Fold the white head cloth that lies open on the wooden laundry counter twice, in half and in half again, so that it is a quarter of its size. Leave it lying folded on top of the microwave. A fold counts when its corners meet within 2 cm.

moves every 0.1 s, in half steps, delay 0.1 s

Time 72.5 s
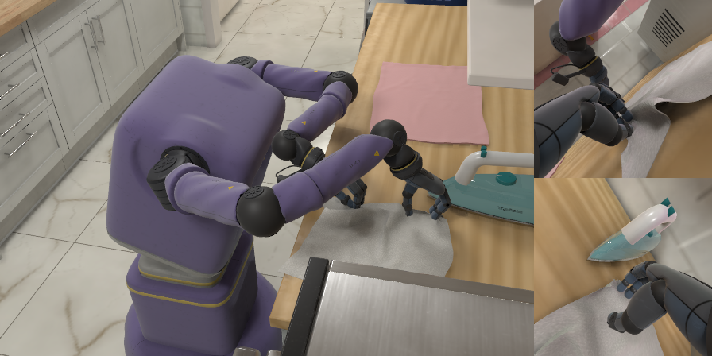C537 R565700476491599486600509498037t517514605i526566607m507566607e482666443 L531703490548582469431557544002t517468605i526450606m507450606e531680580

Lt499511503
R493484493 L501506510t499512502
R482466479 L503506521
R469454466501502498500 L507506530
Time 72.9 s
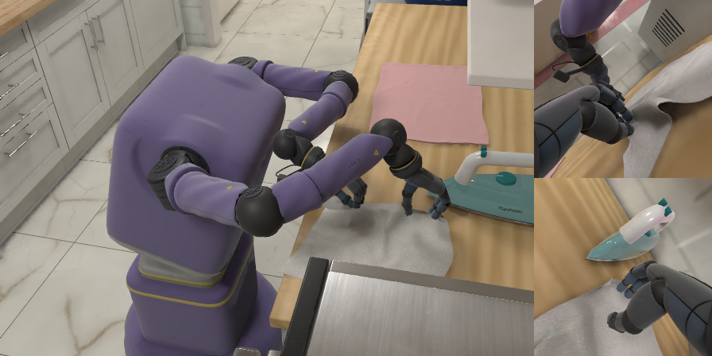C537 R564697473491599486600509498036t517514605i526566607m507566607e480664442 L531703492548582469431557544002t519468606i526450606m507450606e532680582

R461454461502502497500 L507508533
R447460452505506496500 L508508531t496512502
R436468445508508495500 L508508529t495515502i500497500m500497500e512500526
R427474439508510495500e430516453 L505490522503498502500t495518501i500496500m500496500e505486518
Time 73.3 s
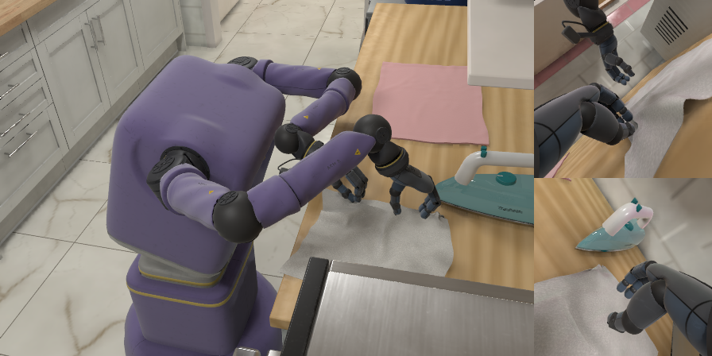C537 R555689464493599489600506495036t517514605i526566607m507566607e472663437 L532703497548582468431557544002t519469606i526450606m507450606e534681585

R424476440507510493500 L499466513506498506500t494517501i500497500m500497500e498458511
R424482440509510494500 L494450510508496514500t496521499i500492500m500492500e489438502
R422478443509512494500t500498500i500502500m500502500 L487442509512492522500t500502499i500497500m500497500e482432498
R418482450508512495500 L480452509513490527500t502500499i500490500m500490500e480442494
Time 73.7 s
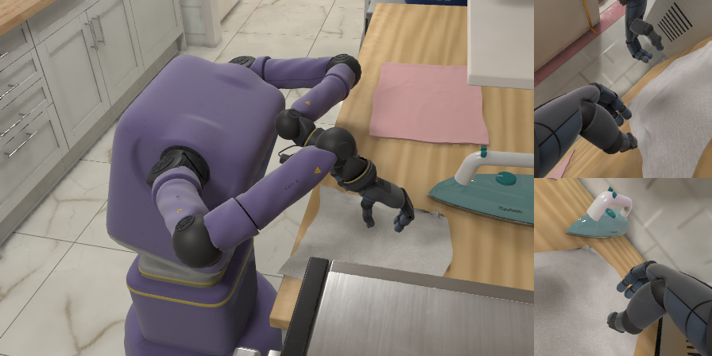C537 R537684449499600497599501486037t517514605i526566607m507566607e450668425 L531694500540588476424547545030t514489606i526443606m507443606e533668588

R415486455505514496500t500497500i500503500m500503500 L479462510515490529500t503492499i500496500m500496500e478448493
R411488465503516499500t500496500i500503500m500503500 L481468511515490529500t502501500i500490500m500490500e478454493
R407488474502518501500t500498500 L481470511514488530500t501499500i500497500m500497500e479458492
R409492480500518500500t500495500i500504500m500504500 L479472510514488530500t500508500i500491500m500491500
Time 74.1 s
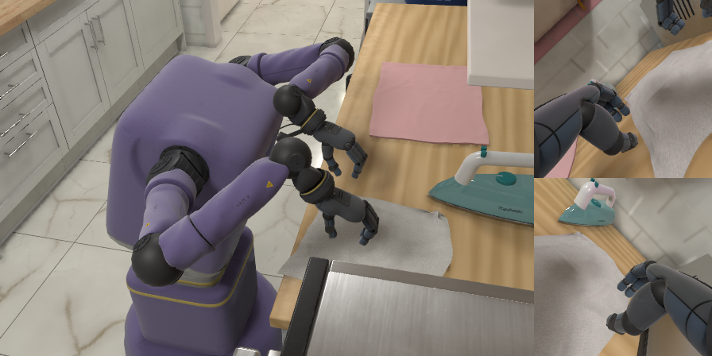C537 R517682441500600500597500475044t517511605i526570607m507570607e433674421 L526688502521597489412524542034t517485606i526435606m507435606e528657586

R414494483500518500500t500498500i500502500m500502500 L480472509515490529500t500501500i500498500m500498500e475464491
R429494488499514502500t500496500i500504500m500504500 L483476508513492525500t500509500i500491500m500491500e474460496
R448494493499510502500 L485478509510492521500i500494500m500494500e478468498
R472496496 L490488508508496514500e487482499
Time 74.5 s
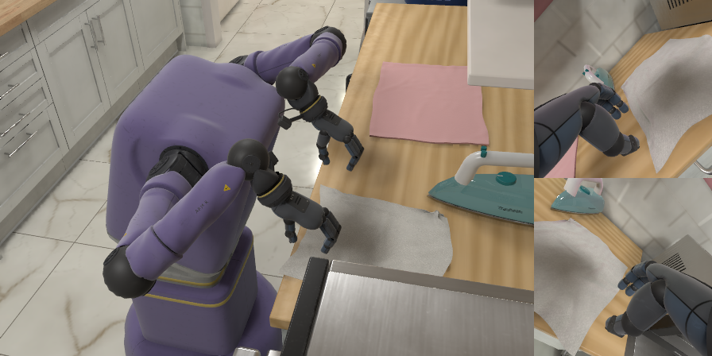C537 R502681437501600499593499464051t516507605i526574607m507574607e422679421 L522683504502600499407502537048t516492606i526428607m507428607e522649585

Le497498498
L499496502
hold
Rt500501500i500499500m500499500 Lt500497500i500502500m500502500
